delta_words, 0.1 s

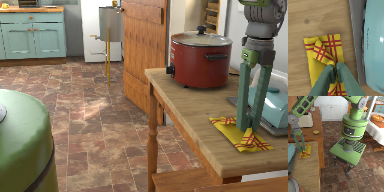R 299 380 763, 0 100 0, 98 0 20, 2. Camera 1287, 0 36 93, 100 -1 0

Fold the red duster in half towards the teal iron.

R tipaway 0 close 2
